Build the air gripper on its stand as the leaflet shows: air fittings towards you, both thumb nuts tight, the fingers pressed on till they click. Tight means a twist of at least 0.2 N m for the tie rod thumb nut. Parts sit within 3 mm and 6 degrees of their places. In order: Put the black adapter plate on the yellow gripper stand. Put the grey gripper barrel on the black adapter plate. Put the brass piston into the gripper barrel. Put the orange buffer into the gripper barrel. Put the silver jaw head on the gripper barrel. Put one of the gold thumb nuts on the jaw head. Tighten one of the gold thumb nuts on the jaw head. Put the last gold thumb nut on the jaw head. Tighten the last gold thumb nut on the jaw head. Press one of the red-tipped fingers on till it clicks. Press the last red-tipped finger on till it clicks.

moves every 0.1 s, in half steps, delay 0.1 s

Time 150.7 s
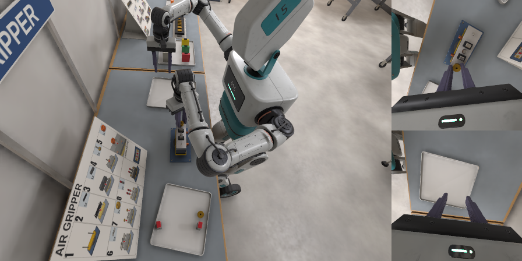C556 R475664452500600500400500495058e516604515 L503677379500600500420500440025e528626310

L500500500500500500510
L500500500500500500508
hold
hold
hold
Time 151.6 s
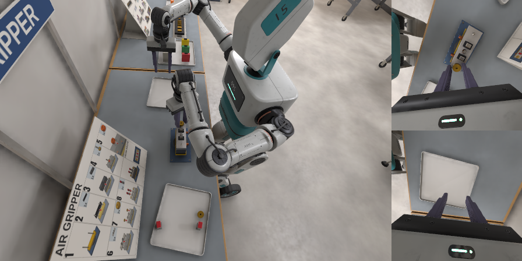C556 R475664452500600500400500495058e516604515 L503677379500600500423500436033e528626310

L500488500500404500500
L500492500500390500500
L500498500500386500500
L500500500500386500500e507476499
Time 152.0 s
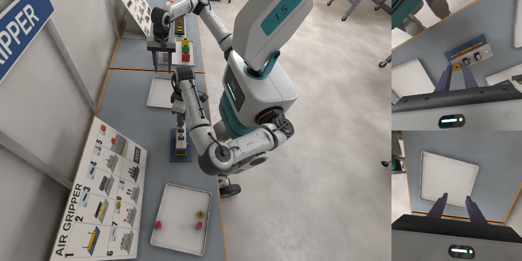C556 R475664452500600500400500495058e516604515 L503675379500600500486500401033e529622310

L501500498500386500500
L500498500500386500500
L500500500500386500500e506480501
L500500500500386500500
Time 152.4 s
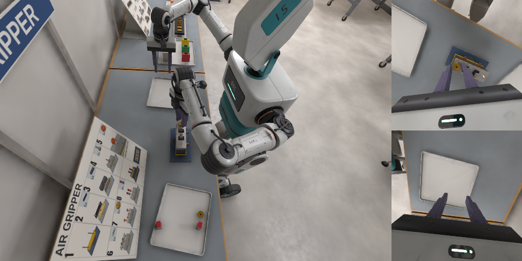C556 R475664452500600500400500495058e516604515 L503675379500600500566500425033e530618310

L502500501500386500500e509476500
L500500500500386500500
L500500500500386500500
L500500500500386500500e510474503
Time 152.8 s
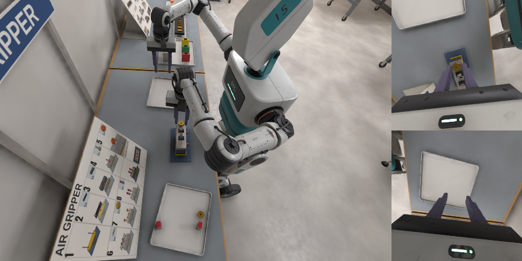C556 R475664452500600500400500495058e516604515 L503675379500600500600500502033e532613310

L500500500500386500500
L500500500501386498500
L500500500501384498500e512472504
L500498500500384500500
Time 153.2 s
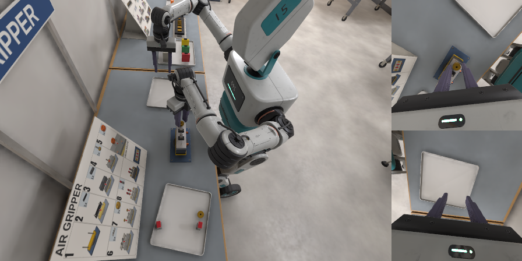C556 R475664452500600500400500495058e516604515 L503675379500600500563500578033e534608310

L500498500500386500500
L500500500500386500500e511472508
L500500500500386500500
L500500500500386500500e515468510
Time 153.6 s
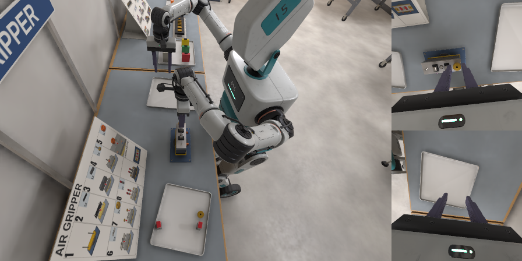C556 R475664452500600500400500495058e516604515 L503675379500600500481500598033e536601312

L500502500500386500500
L500504500500388500500
L500510500500398500500e513474514
L500512500500414500468e513476514
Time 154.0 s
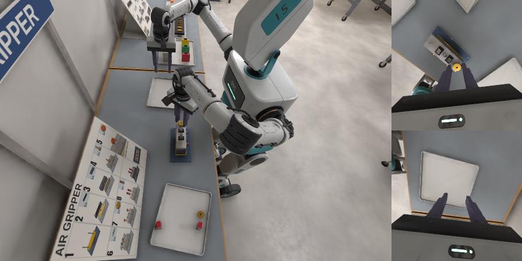C556 R475664452500600500400500495058e516604515 L503676379500600500414500550033e539595315

L500508500502450501500e507486508
L500502500502484501500e502496501
L500500500500498500500
hold
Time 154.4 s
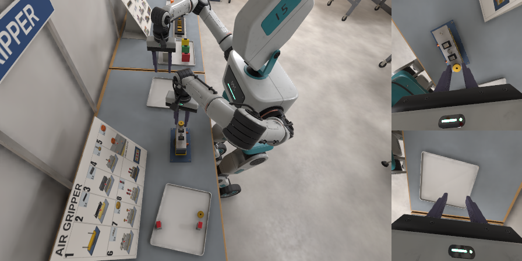C556 R475664452500600500400500495058e516604515 L503677379500600500402500521026e541592317

hold
L500500500500506500500
L500500500500536500500
L500500500500572500500
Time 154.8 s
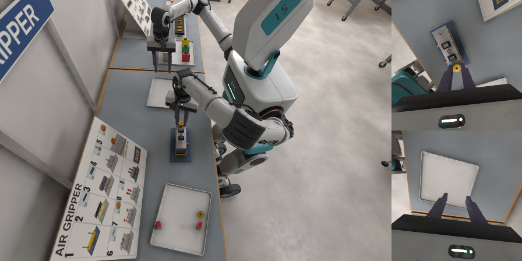C556 R475664452500600500400500495058e516604515 L503677379500600500404500526025e541592317

L500500500500596500500e487526486
L500500500500608500500
L500500500500612500500
L500500500500614500500e488530489
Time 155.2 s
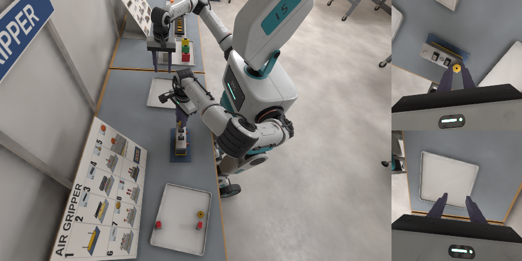C556 R475664452500600500400500495058e516604515 L502677379500600500446500584025e538598314

L502500501500614500500
L502500501500614500500e489528492
L503500499500614500500
L501500498500614500500e491522495
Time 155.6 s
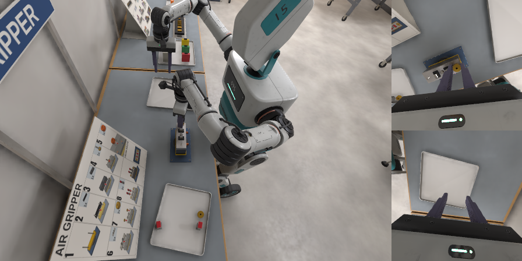C556 R475664452500600500400500495058e516604515 L502677379500600500530500596025e535604311

L501500498500616500500
L501500498498616499500
L501500498498614499500e489524499
L501502498500614500500
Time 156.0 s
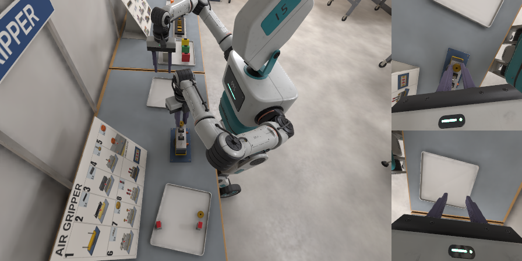C556 R475664452500600500400500495058e516604515 L503677379500600500592500539025e533610310

L501502498500614500500e492522498
L501502498500614500500
L501502498500614500500
L499502497500614500500e495516502
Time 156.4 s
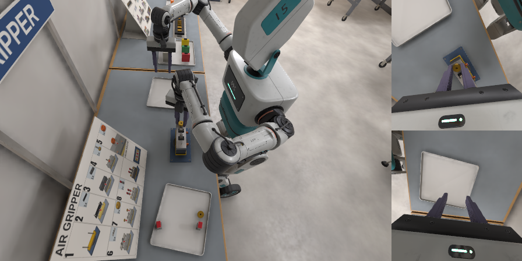C556 R475664452500600500400500495058e516604515 L503677379500600500589500455025e531615310

L499502497500616500500
L499502497499616502500
L499502497499614502500
L498502499500614500500e495514502
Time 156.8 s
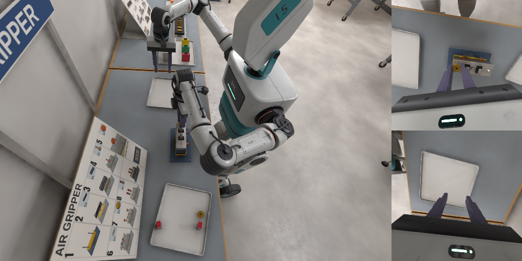C556 R475664453500600500400500495058e516604515 L503677379500600500523500403025e529620310

L498502499500614500500
L498502499500612500500
L498502499500602500500
L498502499500586500500e498510499
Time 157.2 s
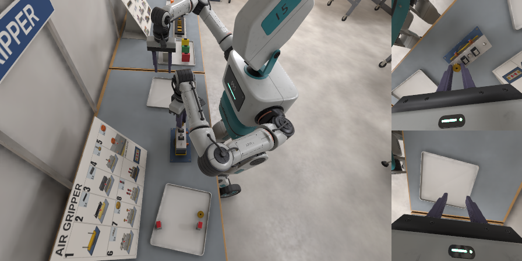C556 R475664452500600500400500495058e516604515 L503677379500600500442500418025e528624310

L500502500500552500500
hold
hold
hold
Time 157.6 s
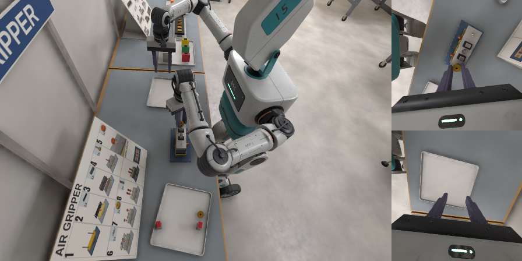C556 R475664452500600500400500495058e516604515 L503677379500600500420500441025e528625310

L500502500500500500510
L500502500500500500507
hold
hold
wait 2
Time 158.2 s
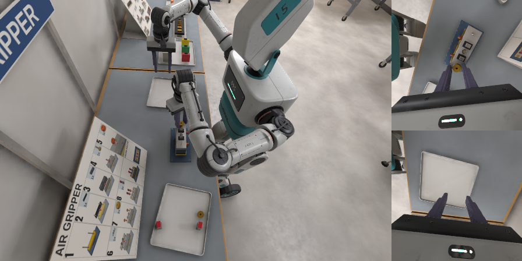C556 R475664452500600500400500495058e516604515 L503678379500600500420500441032e528625310

L500496500500480500500
L500490500500446500500
L500486500500416500500
L500490500500396500500e506474501
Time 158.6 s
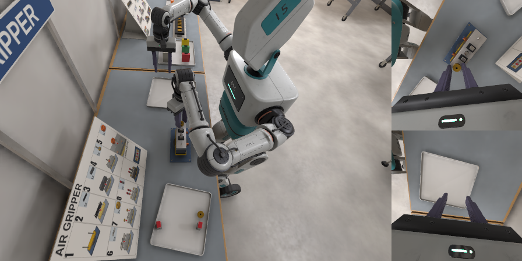C556 R475664452500600500400500495058e516604515 L503676379500600500439500421032e528624310

L500496500500388500500e507474499
L500498500500386500500
L500498500500386500500
L500500500500386500500e507478499
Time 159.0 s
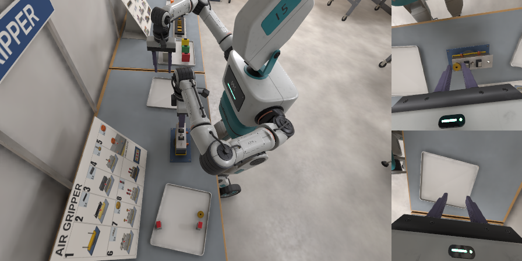C556 R475664452500600500400500495058e516604515 L503675379500600500518500402032e529620310

L500500500500386500500
L500500500500386500500
L500500500500386500500e508476502
L500500500500386500500
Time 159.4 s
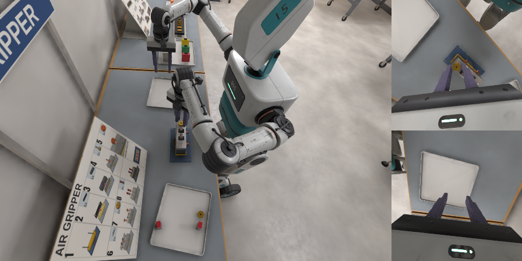C556 R475664452500600500400500495058e516604515 L503675379500600500587500450032e531616310

L500500500500384500500e510474503
L500500500500384500500
L500498500500386500500
L500500500501386498500e511474506
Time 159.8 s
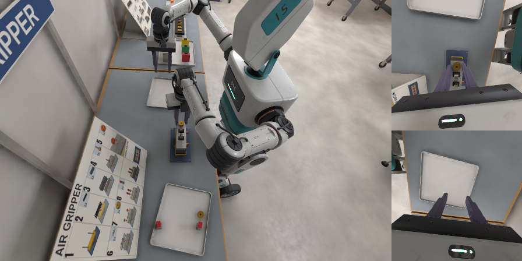C556 R475664452500600500400500495058e516604515 L503675379500600500594500535032e533610310

L500500500500386500500
L500498500500386500500
L500500500500386500500e512470507
L500500500500386500500
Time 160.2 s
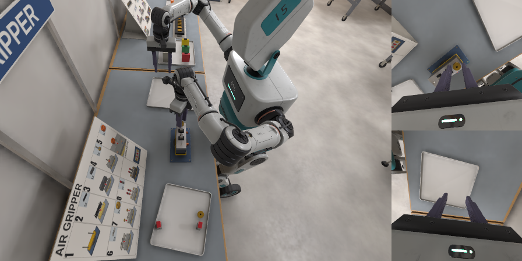C556 R475664452500600500400500495058e516604515 L503675379500600500534500594032e535605311

L499500502500386500500
L500500500500386500500e515470510
L500500500502386501500
L500502500502386501500e516468513
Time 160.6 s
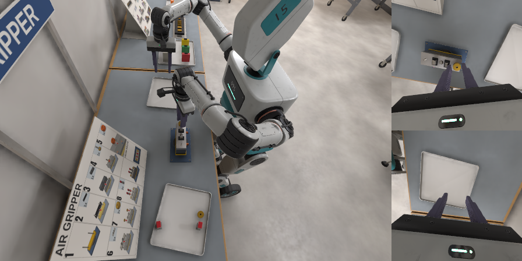C556 R475664452500600500400500495058e516604515 L502675379500600500451500587032e538598314

L500508500500392500500
L500512500500404500500
L500510500500432500468e510482512
L500504500500468500500
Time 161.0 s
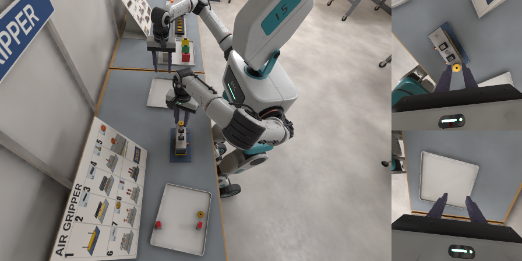C556 R475664452500600500400500495058e516604515 L503677379500600500404500529032e541592317

hold
hold
hold
hold
L500500500500520500500
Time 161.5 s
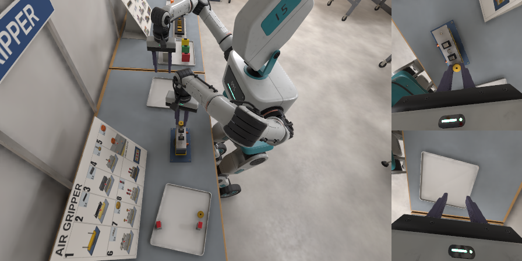C556 R475664452500600500400500495058e516604515 L503677379500600500402500521025e541591318

L500500500500554500500
L500500500500584500500
L500500500500602500500e487528482
L500500500501612498500
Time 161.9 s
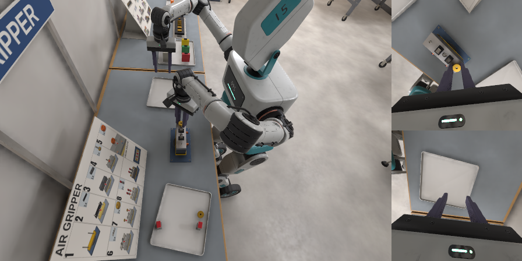C556 R475664452500600500400500495058e516604515 L503677379499600500422500563025e539594316

L500500500501614498500e487530486
L500500500500614500500
L500500500500614500500
L500500500500614500500e490528490
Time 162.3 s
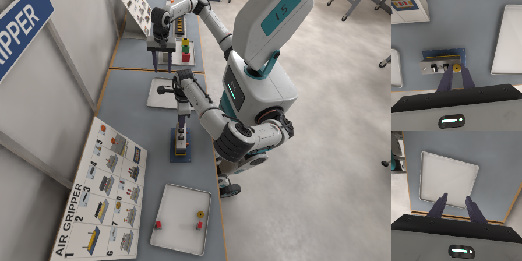C556 R475664452500600500400500495058e516604515 L503677379500600500498500600025e537601313

L500500500500614500500
L500500500500616500500e490526493
L500500500500616500500
L501500498500614500500e491524495
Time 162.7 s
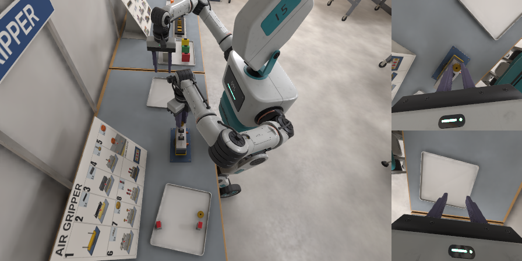C556 R475664452500600500400500495058e516604515 L503677379500600500575500566025e534607311

L501500498500614500500
L501500498500614500500e492522498
L501500498500614500500
L501500498500614500500e491522500
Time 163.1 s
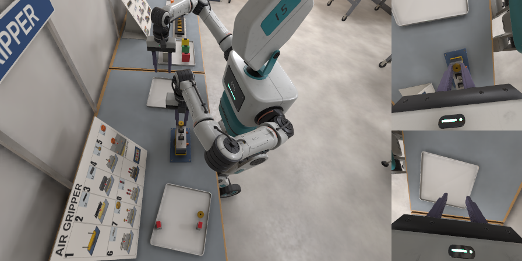C556 R475664452500600500400500495058e516604515 L503677379500600500599500486025e532613310

L501500498500614500500
L501500498500614500500e493518501
L501500498500616500500
L501500498500616500500
